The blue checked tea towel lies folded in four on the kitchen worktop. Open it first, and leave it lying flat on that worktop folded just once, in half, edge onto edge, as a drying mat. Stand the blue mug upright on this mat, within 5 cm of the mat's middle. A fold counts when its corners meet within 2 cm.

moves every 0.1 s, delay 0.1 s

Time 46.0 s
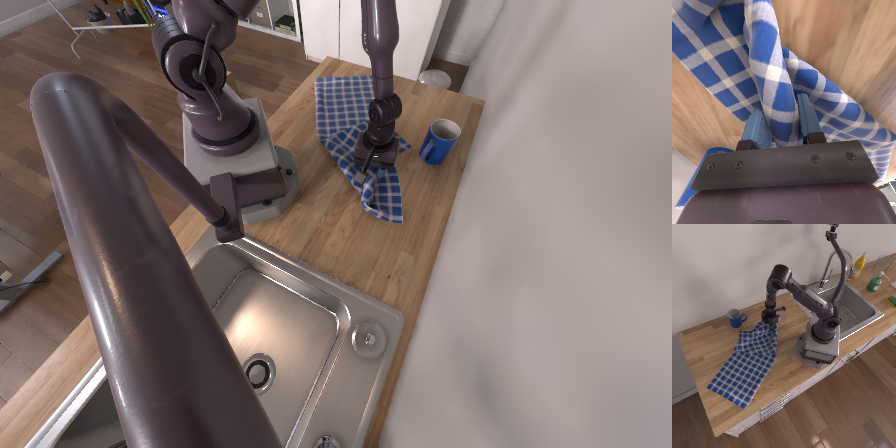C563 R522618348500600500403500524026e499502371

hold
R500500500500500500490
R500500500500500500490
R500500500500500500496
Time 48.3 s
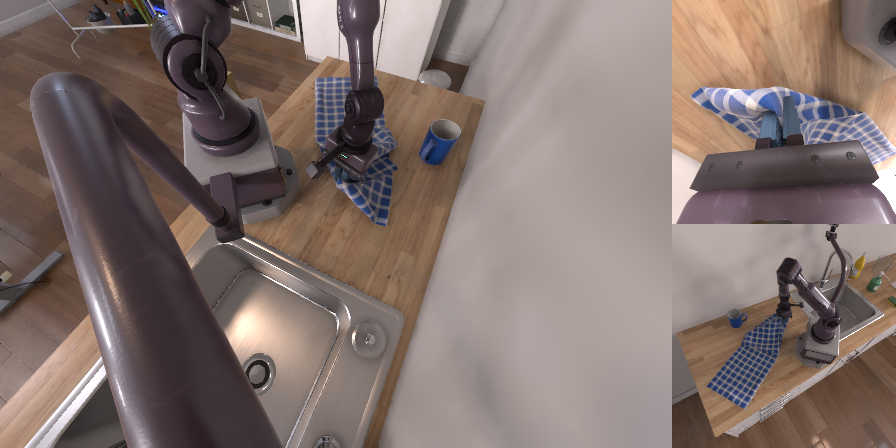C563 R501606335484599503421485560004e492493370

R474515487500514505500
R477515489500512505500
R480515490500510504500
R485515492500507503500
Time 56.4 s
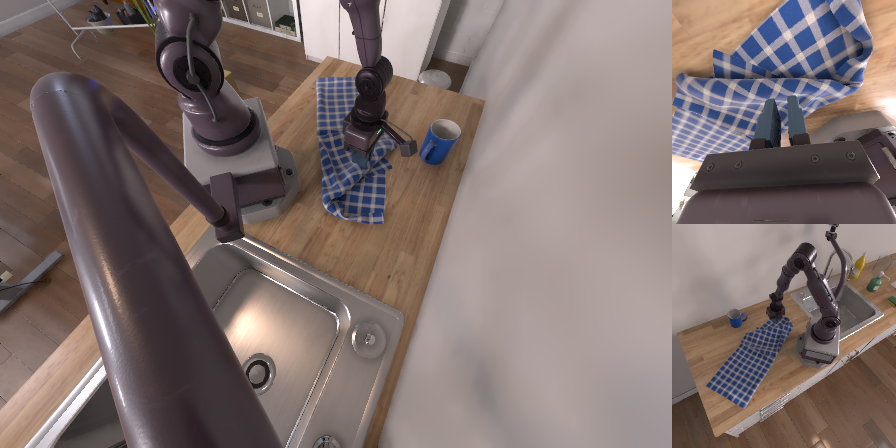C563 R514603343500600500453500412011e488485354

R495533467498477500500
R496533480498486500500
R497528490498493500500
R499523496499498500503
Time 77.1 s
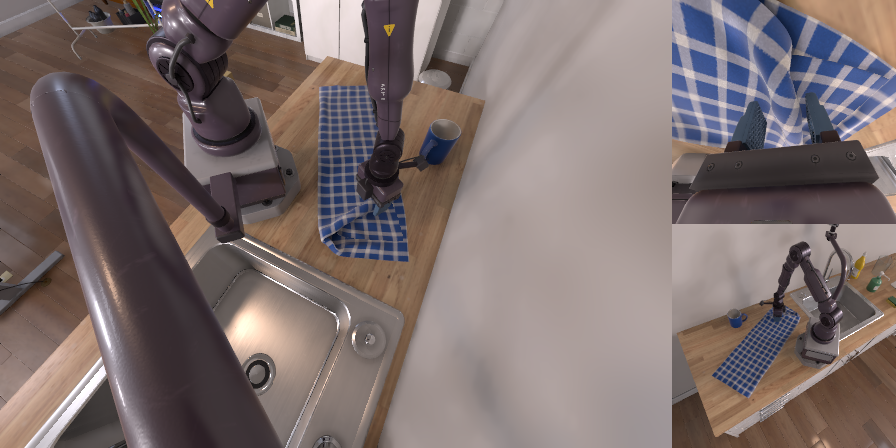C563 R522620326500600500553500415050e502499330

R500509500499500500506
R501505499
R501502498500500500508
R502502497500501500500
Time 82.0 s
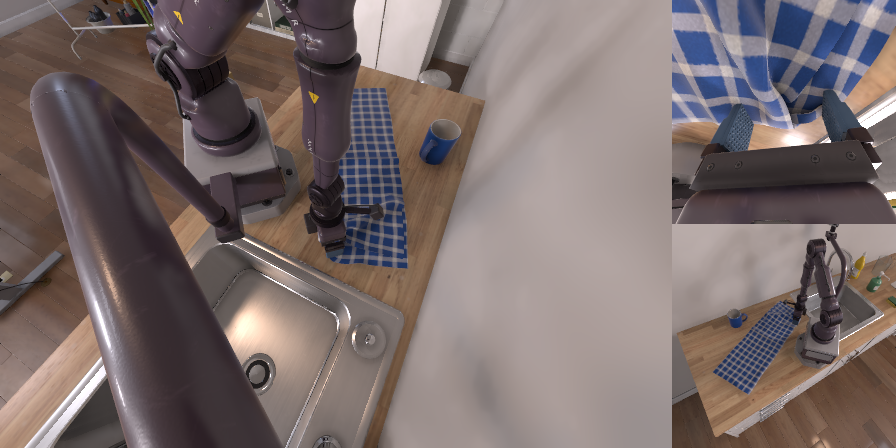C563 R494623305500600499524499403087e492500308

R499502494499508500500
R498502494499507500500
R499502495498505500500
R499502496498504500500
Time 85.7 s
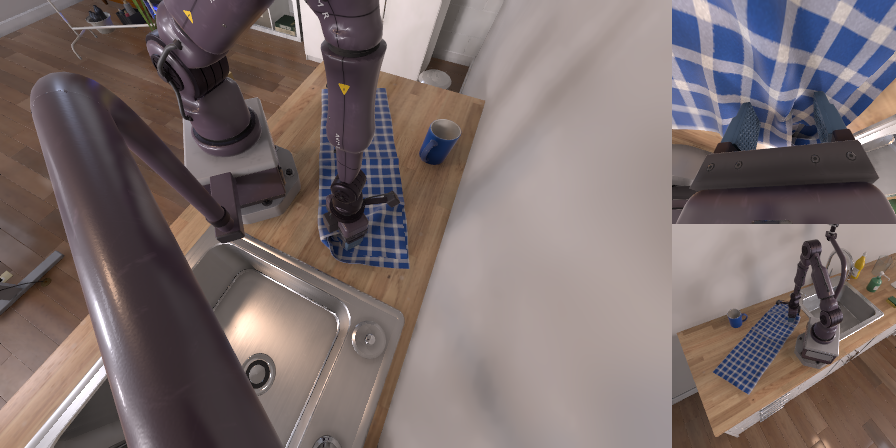C563 R504624308501600499544499410068e496500313

R500503494500505500500
R500503495500505500509
R500503494499505500500
R500503494499506500508
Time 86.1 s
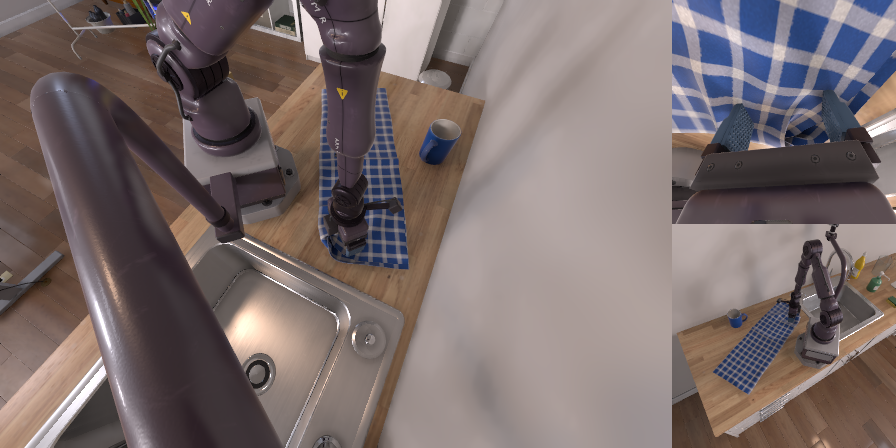C563 R505624306500600500538499407086e495501312

R500503493499506500500
R500503494499506500500
R499503495499505500500
hold
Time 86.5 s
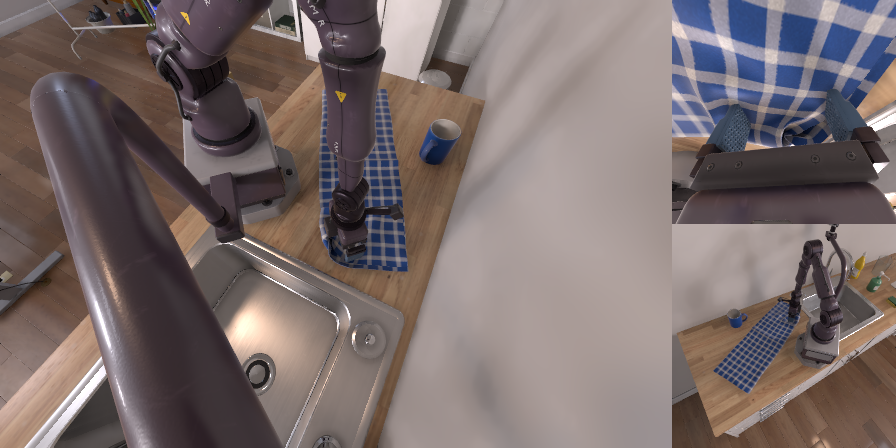C563 R505624304500600499530499405094e495501311

R500503498499502499500
hold
hold
hold
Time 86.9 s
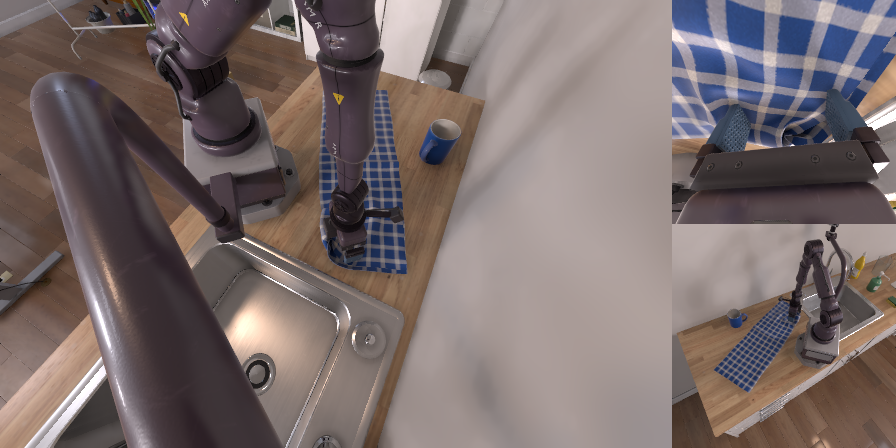C563 R504624303500600499528499404094e494501310

hold
R499495499500500500500
R498486499500501500497
R494477501500506500500
R489473502500512500500
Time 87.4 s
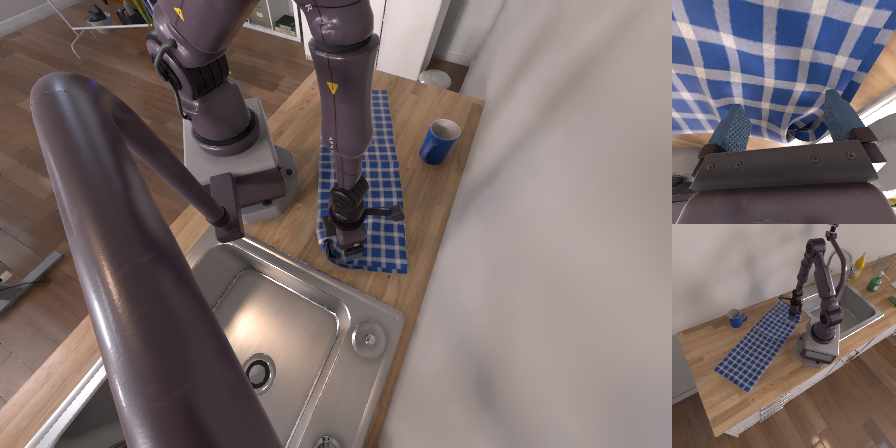C563 R504620303500600500526499404091e492498310

R487476502500514500500
R488482502500512500500
R492489501501508500500
R496495501
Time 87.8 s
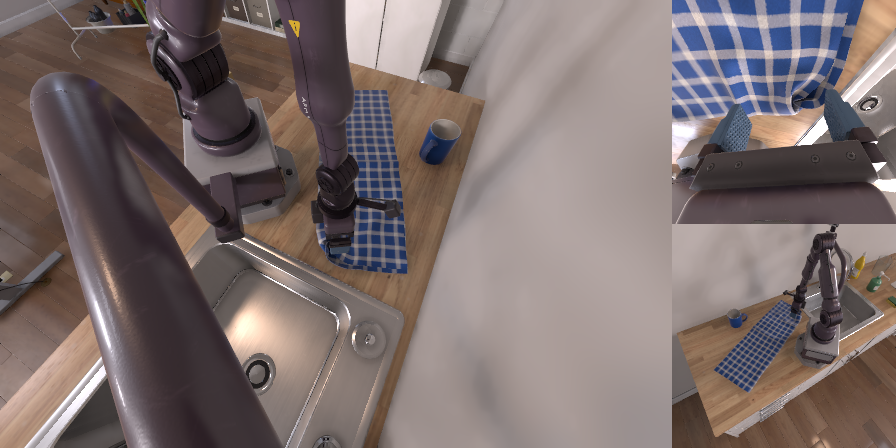C563 R499610304501600500508500400091e485489314

R499499501500501501500
hold
R500500499500500500500
hold
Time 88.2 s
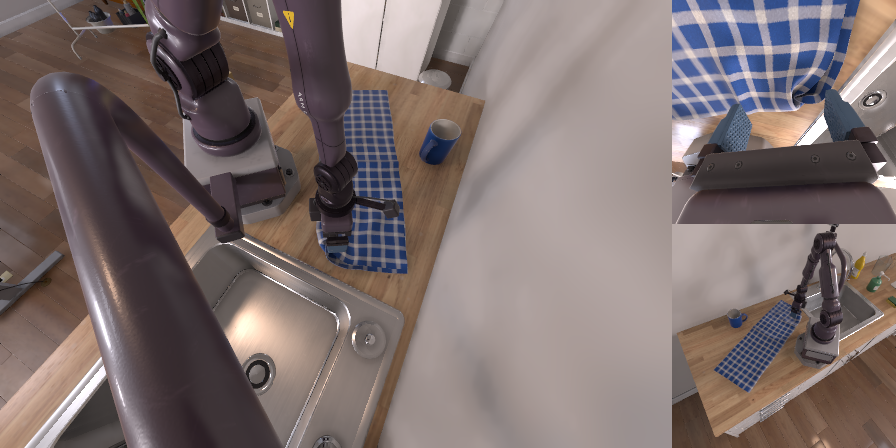C563 R498610304500600500507500400091e484488315

hold
R500501499500506500496
R499501497500513500488
R498502495500520500500
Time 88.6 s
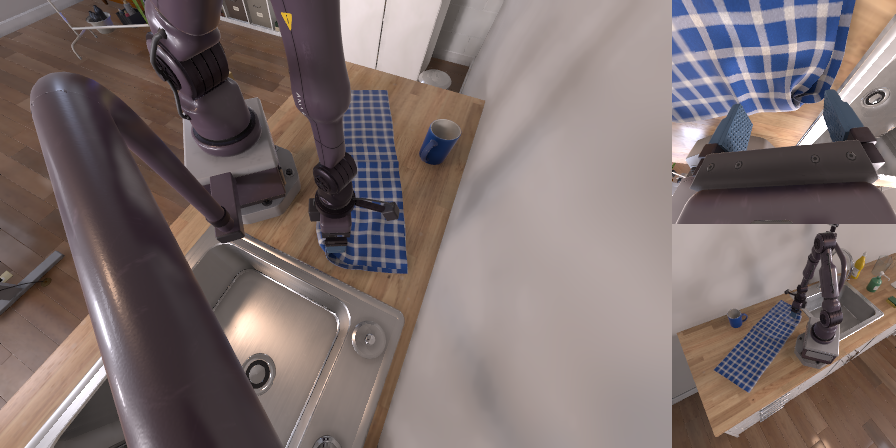C563 R498610303500600500501500400080e484488315

R497502494500526500493
R496502493500530500500
R496502493500531500492
R496502493500531500500
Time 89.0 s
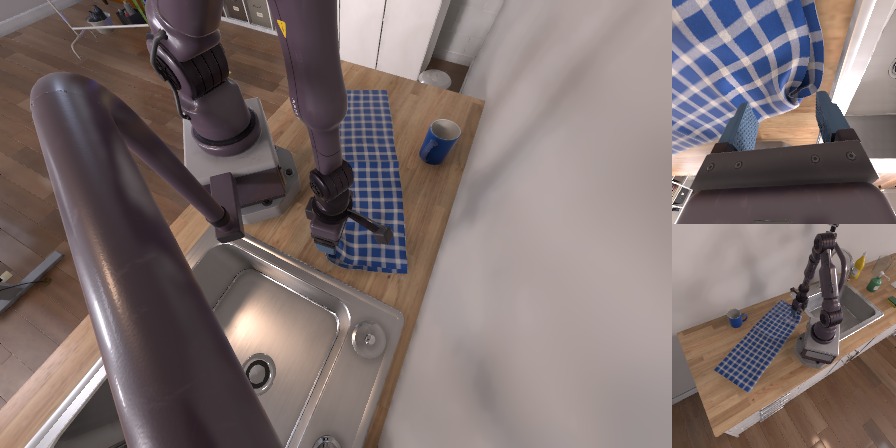C563 R497611301500600500462500407064e484489314

R496503493500531500492
R496503492500532500500
R497502492500532500492e505503502
R497502492500531500500e506503502
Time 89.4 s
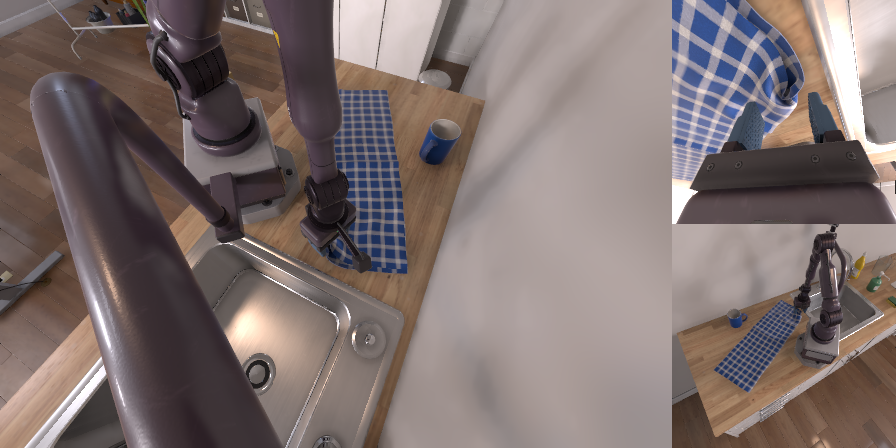C563 R495612297500600500424500435048e485490313

R497502493500530500493e504503500
R496502493500530500500e503503498
R496502494500528500497e503503499
R498502495500521500500e503503499
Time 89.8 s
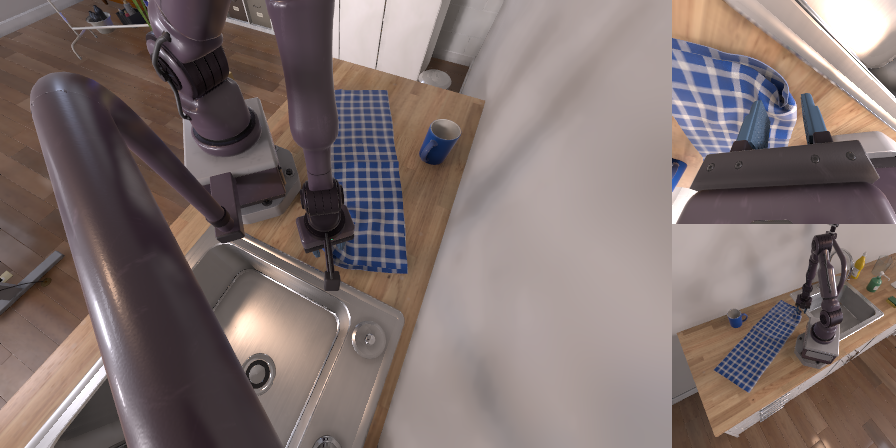C563 R494613294500600500403500474038e486491313

R499501496500514500500e502502499
R499501498500508500500e501501500
hold
R500500500
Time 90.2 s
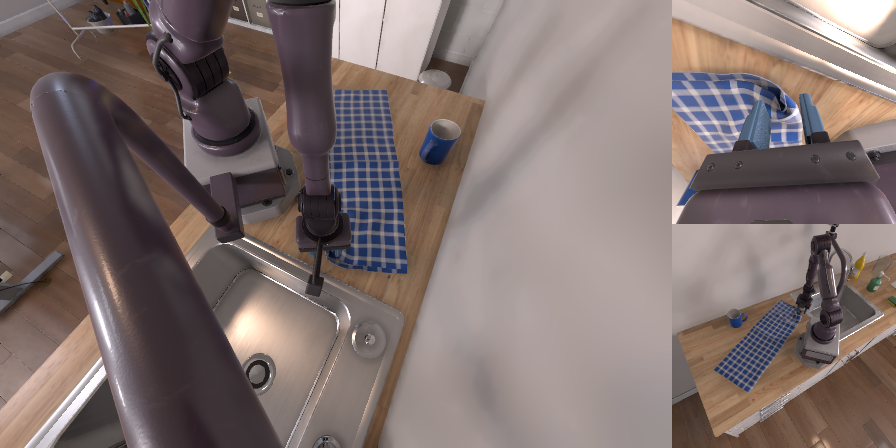C563 R493613293501600500400501493038e487492313

hold
hold
R500507500
R499515500
R499518500
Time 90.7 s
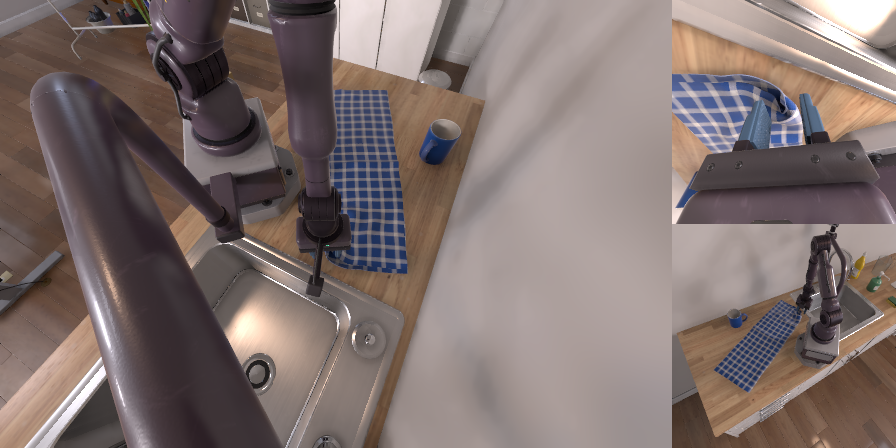C563 R493615293500600500400500493038e488493312

R500516500
R500512500
R500509500500500500488
R500505500
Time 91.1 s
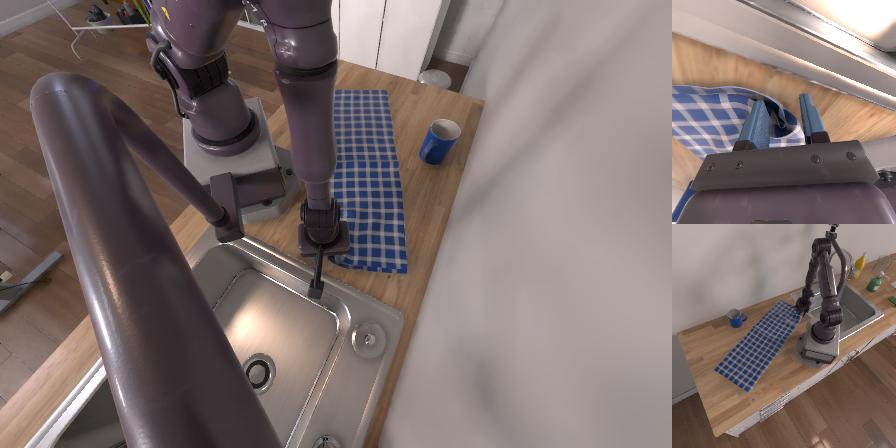C563 R493621293500600500400500493037e488498305

R500502500
hold
R500500500500500500488
hold
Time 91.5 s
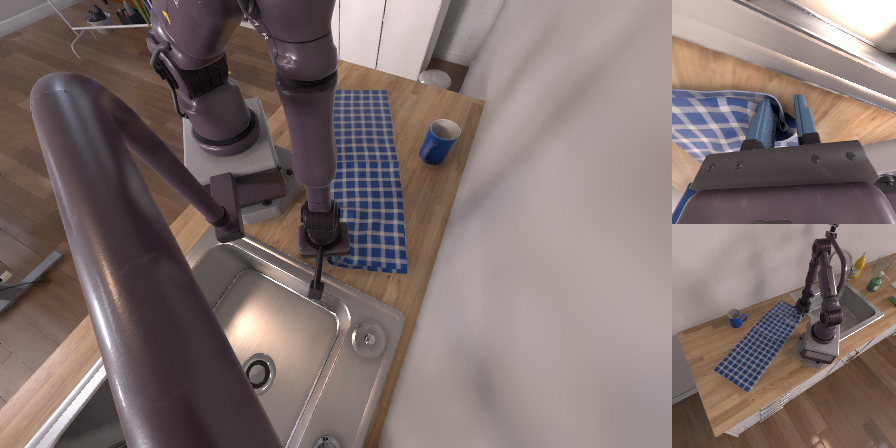C563 R493622293500600500400500493016e488500303

R500500500500501500493
hold
R500500500500500500500
hold
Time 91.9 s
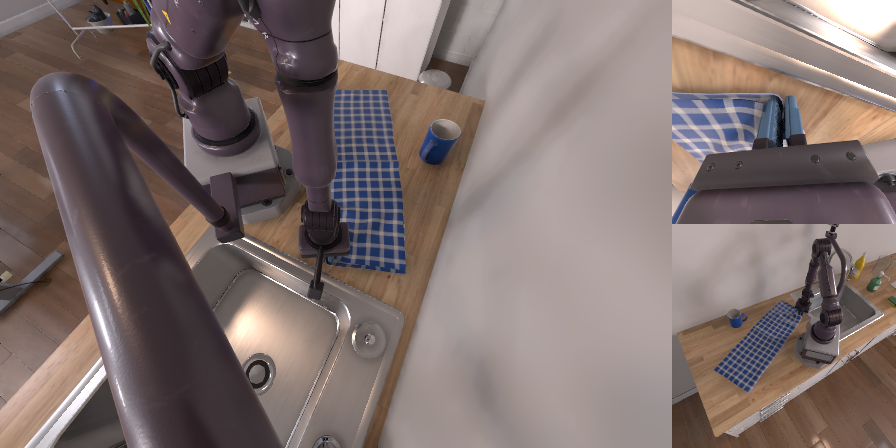C563 R493622293500600500400500494008e488500303

hold
R499501500500500500495
hold
hold
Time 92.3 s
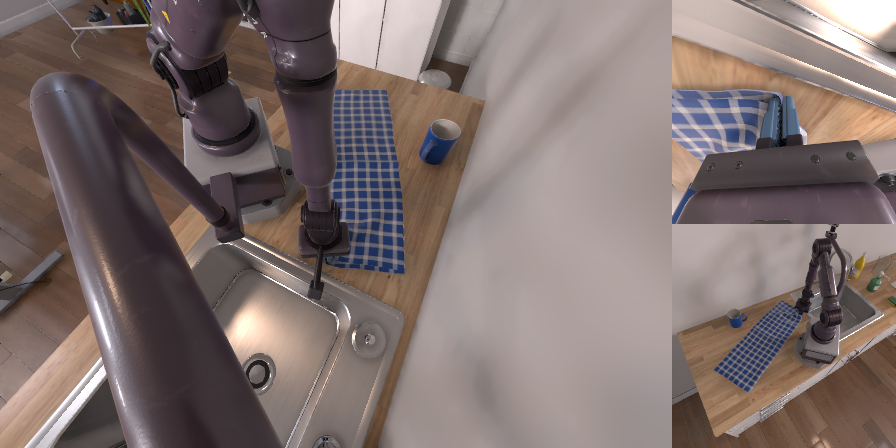C563 R493622293501600500400501493003e488499303

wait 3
R500500500500497501500
R500500499500493501500
R499499498500487500500
R497499498500482500500
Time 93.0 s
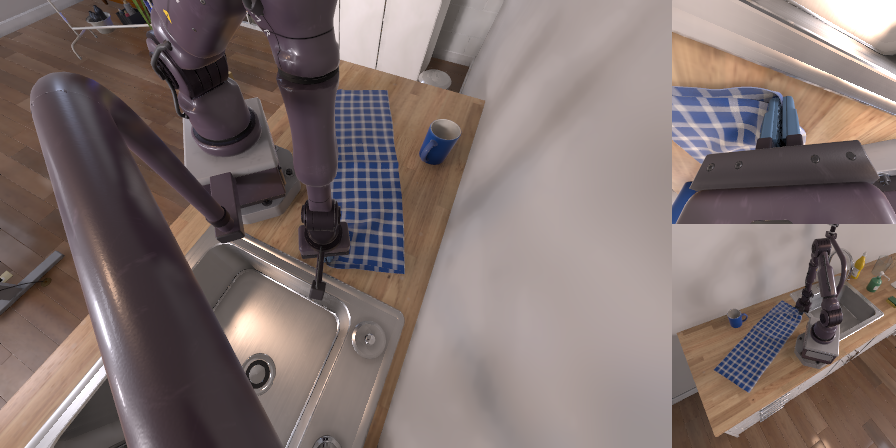C563 R493622293500600500401500489003e489499304

R496499497500477500500
R496499496500473500500
R496499495500471500500
R496499494500469500500e497499497
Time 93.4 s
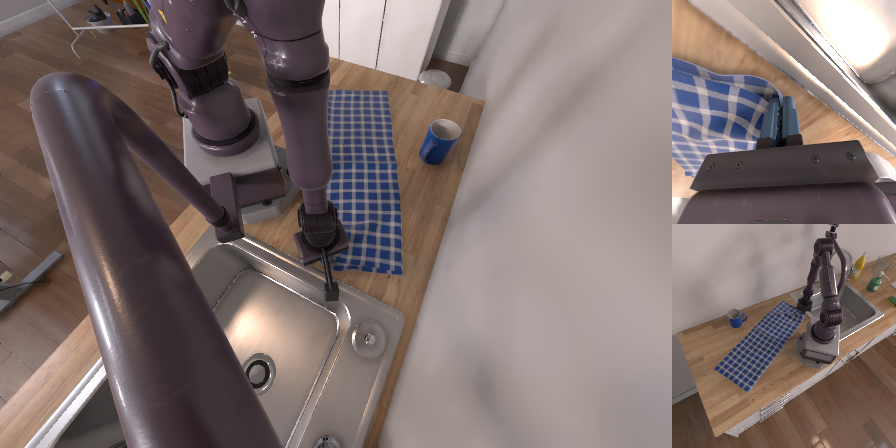C563 R491622292500600500409500457003e486499302

R496499493500468500500e499500499
R496500493500469500500e500501499
R497501494500468500500e501501499
R497501494500468500500e501502499
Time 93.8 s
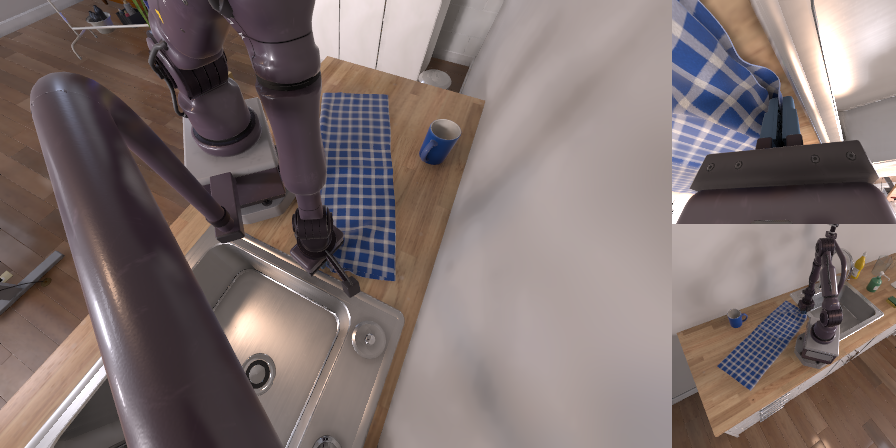C563 R490621289500600500437500422003e485499301

R497501494500469499500e501502499
R498502495500472499500e501502499
R499502497499475500500
R499502497499479500500
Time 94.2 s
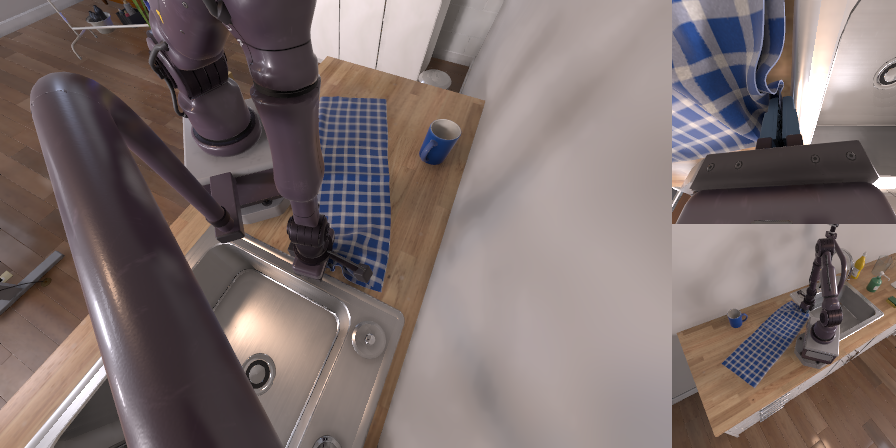C563 R489622287501600501477501403003e486500301

R499501496499487500500
hold
hold
hold
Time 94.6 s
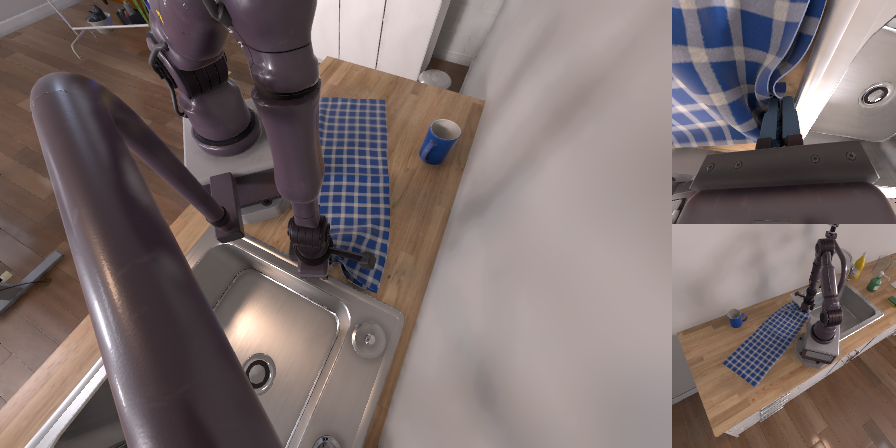C563 R489622287501600502495502400003e486500301

hold
R498499494498502501500
R498496493498507501500e505498507
R499495494498516500500e510499512
R499496494498526500500e516501517
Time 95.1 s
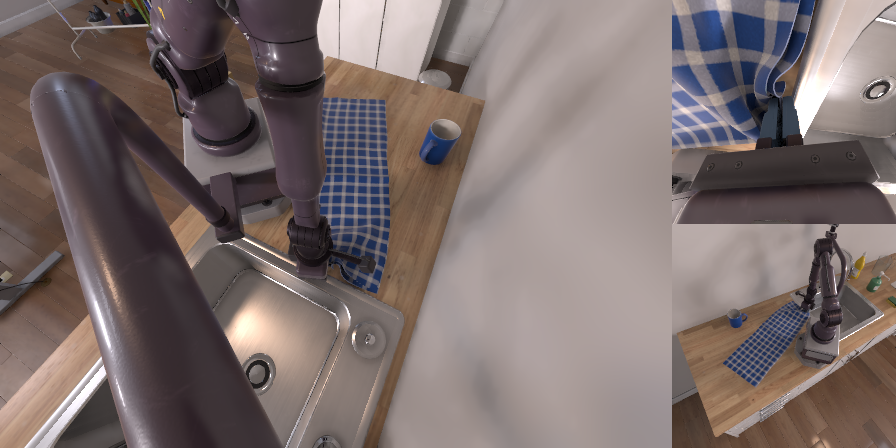C563 R488621286500600501488501401003e487499302

R499497496499533500500
R499498497500537500500
R498499497500539500500
R498500497500539500500
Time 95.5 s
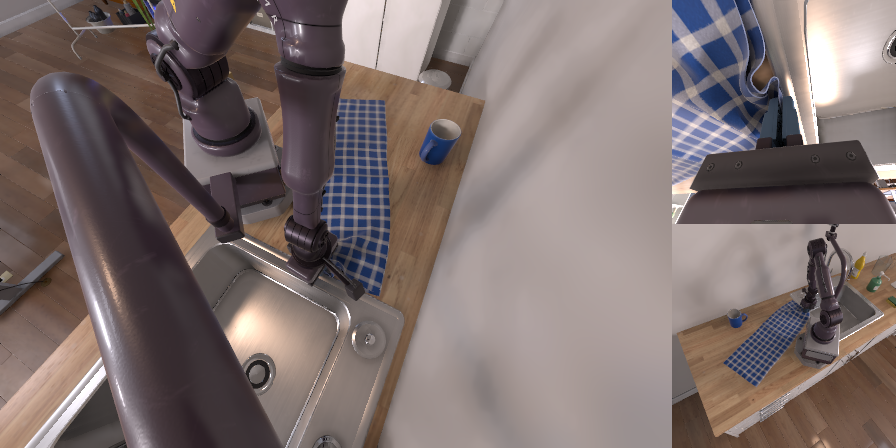C563 R488620284500600500442500418003e492500308

R497501498500536500500
R497501500500531500517
R498501500500522500500
R499501500500513500522e505504504
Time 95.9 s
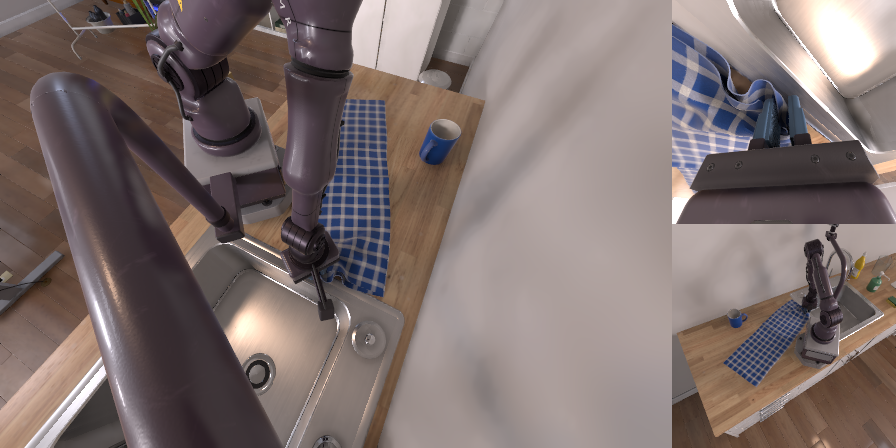C563 R487620284500600500410500456020e495501310

Re504503504
R500498500500501500503
R501490502500498500500
R502481504500496500508
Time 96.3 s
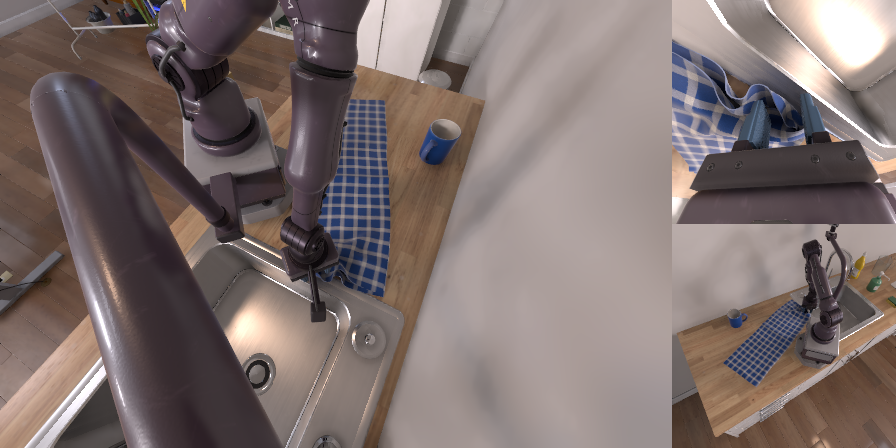C563 R487619284500600500407500463039e496502311

R504474511500492500500
R506473521500488500509
R509482535500484500500
R512492546500481501508
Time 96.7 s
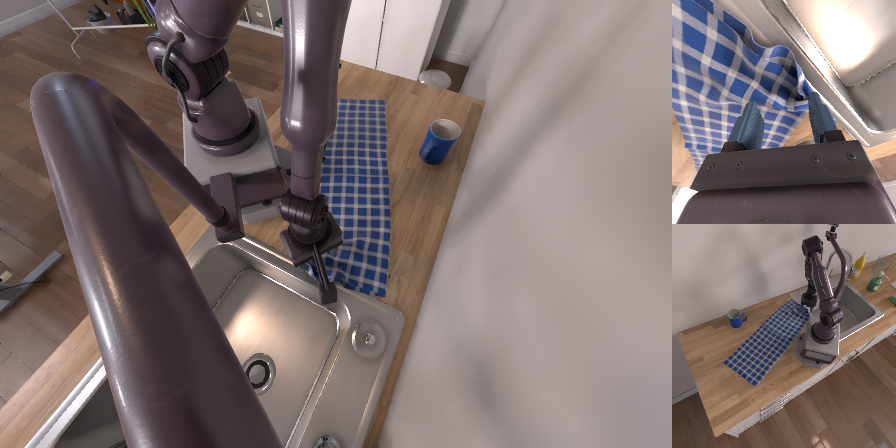C563 R489609290501600499413500450056e494494321

R513497552501479501500
R513497553501479500509
R513497553500479500500
R513498552500479500508
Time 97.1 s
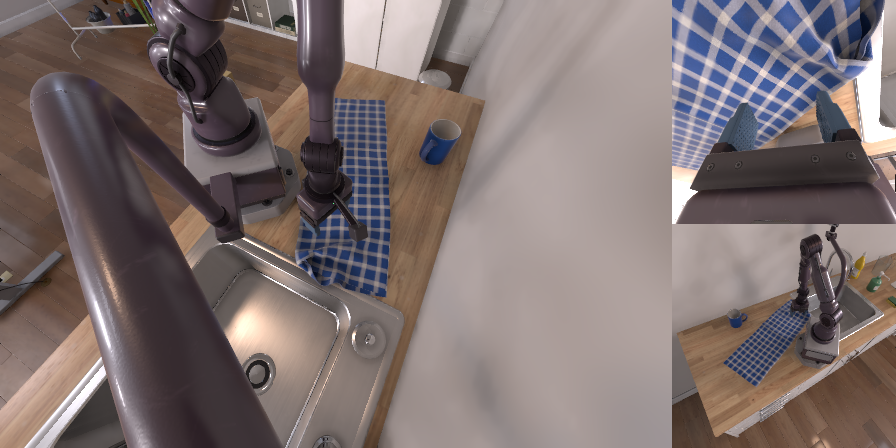C563 R494607312500600500432500427073e491487332

R513498552501479500500
R513498552501480500506
R513499552500482500500
R512500553500484500505
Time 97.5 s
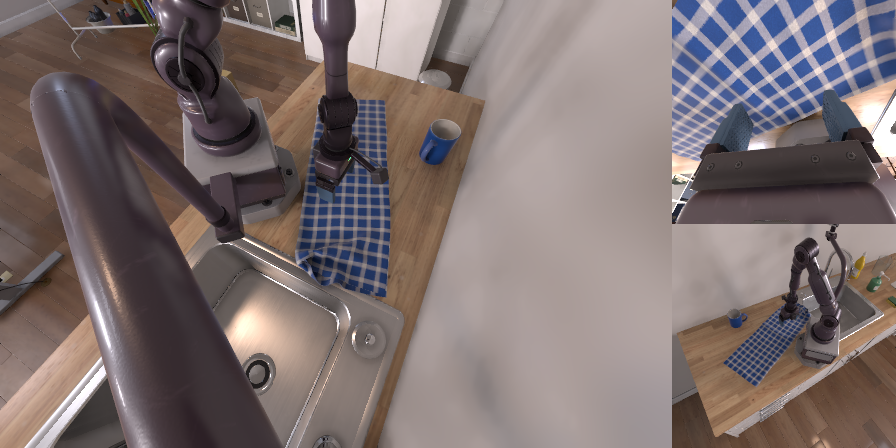C563 R500606334500600500457500410087e489485347

R511501553501486500500
R511502553501487500500
R511504553501489500500
R509505553500491500500e486511543
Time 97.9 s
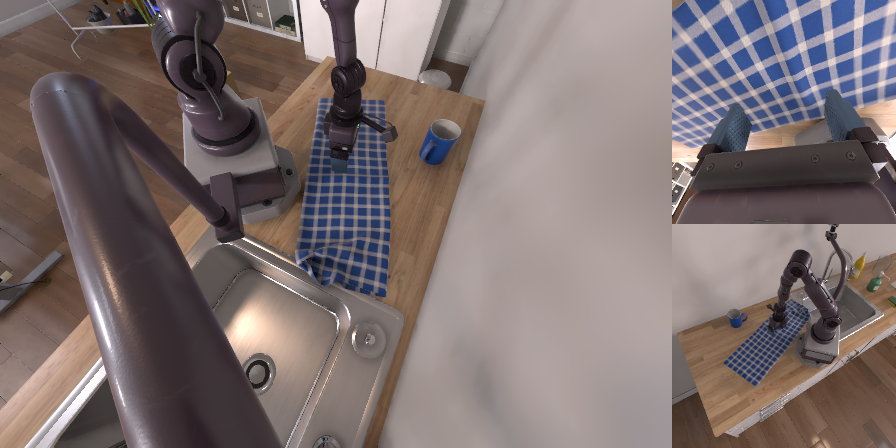C563 R505607357500600500477500403092e486486365

R509506553500493500500e484513542
R509507553501494500500e484514538
R508507553501495500500
R508507553500495499500
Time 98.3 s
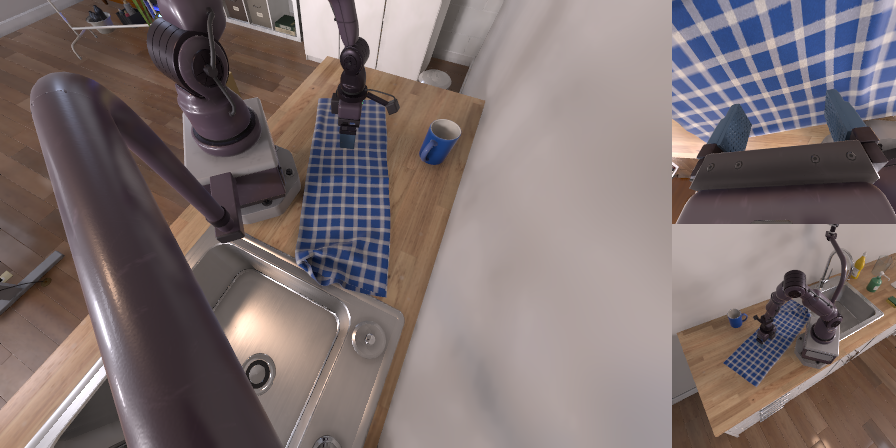C563 R508610380500600500487500401092e479492383

R507507551500495499500
R507507546501496500500
R505506536501497500500
R504504525501498500500
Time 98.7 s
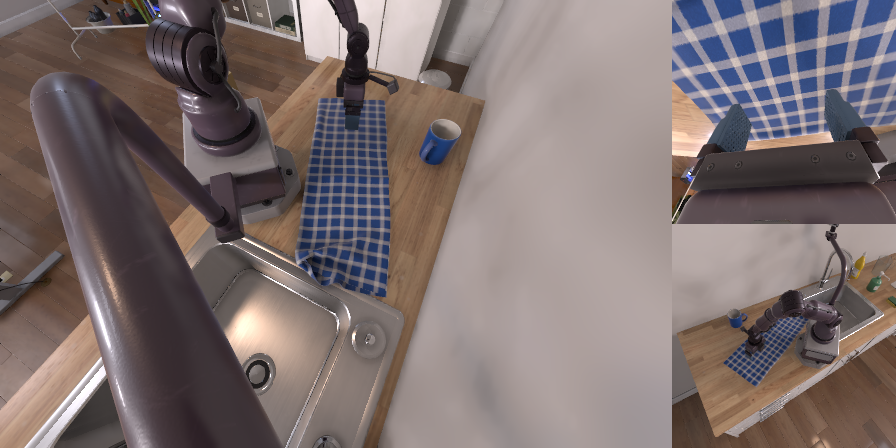C563 R511613400500600500493500400092e473499396

R502501513
R501500504500499500500
hold
hold
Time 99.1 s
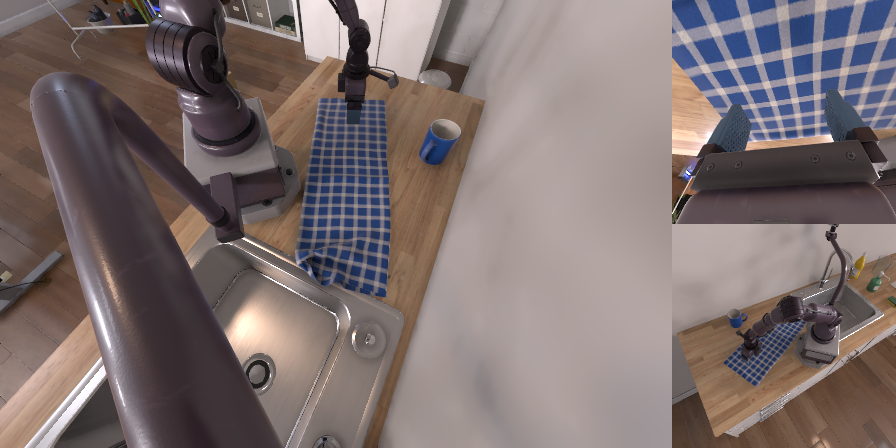C563 R512614405500600500495500400092e471502399

R500509499
R500518499
R500520500
R501517500
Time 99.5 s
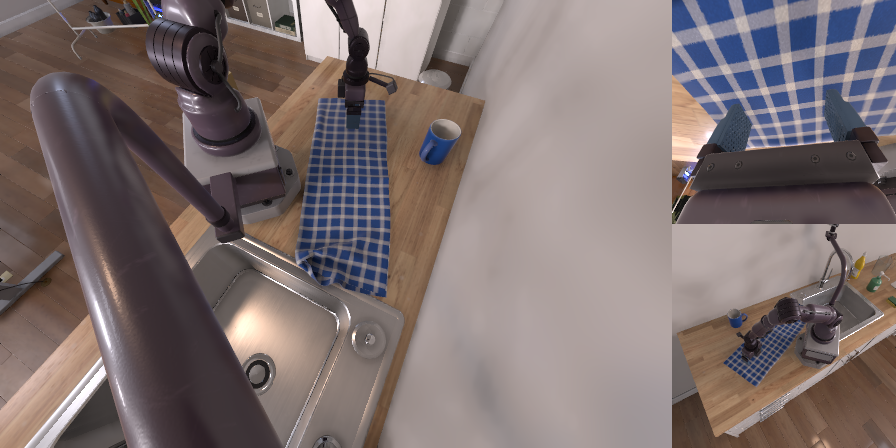C563 R512619405500600500495500400092e474504400

R500514500
R500510501
R501505509
R504502517500501500500
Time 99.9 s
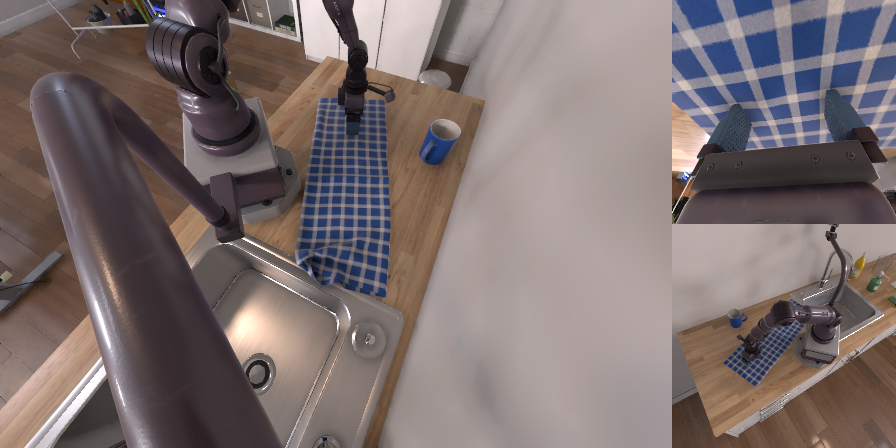C563 R512623406500600500495500400092e477509401

R505502523
R505502526
R505502527500501500500e489515513
R506502527
